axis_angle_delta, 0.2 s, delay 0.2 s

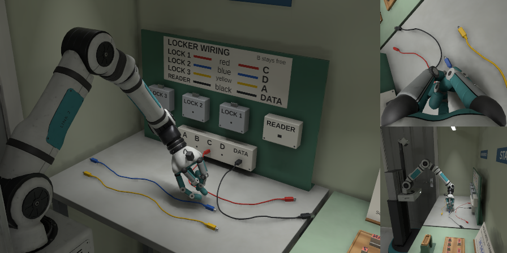R 588 -158 60, -3 -67 -74, 4 74 -67, 32, tips 0 19 122, -21 6 82, 16 21 147, -15 21 147, 11 13 101. Base. Camera -394 -711 788, 77 48 -41, 53 -85 1

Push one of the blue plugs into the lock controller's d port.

position: -0.1 -2.0 -2.4; rotation: -0.21 0.05 0.98 0.5; gripper: 3.7; thumb: 0.0 0.7 -1.2; index: 0.1 0.0 1.0; middle: 0.0 0.0 0.0; ring: 0.0 0.0 0.0; little: 0.6 -0.4 -0.7
base: 0.0 0.0 0.0
